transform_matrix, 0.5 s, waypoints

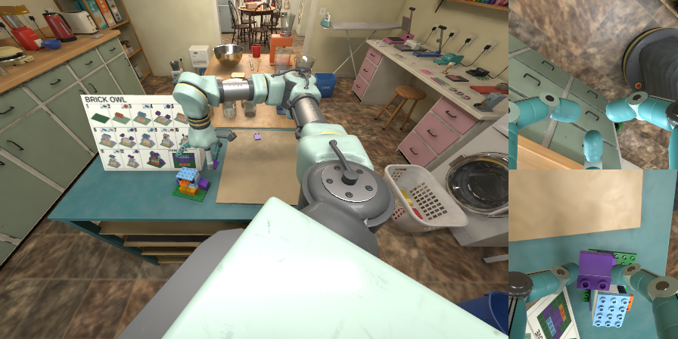R 434 -296 995, -1 5 -100, 3 100 5, 89, tips 0 -23 146, 18 16 149, -95 55 129. L 361 425 1093, -1 0 -100, 21 -98 0, 27, tips 0 22 133, 18 -11 133, -18 -10 133. Base. Head -54 50. Camera 70 -62 1434, 38 -52 -77, -81 -59 0
right matrix: -1.000 0.025 -0.014 0.434 0.025 0.998 0.050 -0.296 0.015 0.050 -0.999 0.995; gripper: 0.089; thumb: 0.000 -0.023 0.146; index: 0.018 0.016 0.149; middle: -0.095 0.055 0.129
left matrix: 0.978 0.210 -0.005 0.361 0.210 -0.978 0.001 0.425 -0.005 -0.002 -1.000 1.093; gripper: 0.027; thumb: 0.000 0.022 0.133; index: 0.018 -0.011 0.133; middle: -0.018 -0.010 0.133
base: 0.000 0.000 0.000
head: -0.941 0.873

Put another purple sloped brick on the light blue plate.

right matrix: -1.000 0.024 -0.010 0.509 0.024 0.998 0.050 -0.222 0.012 0.049 -0.999 0.997; gripper: 0.074; thumb: 0.000 -0.015 0.144; index: 0.013 0.007 0.146; middle: -0.097 0.056 0.126
left matrix: 0.978 0.210 -0.006 0.361 0.210 -0.978 0.001 0.426 -0.005 -0.002 -1.000 1.093; index: 0.018 -0.010 0.133; middle: -0.018 -0.011 0.132
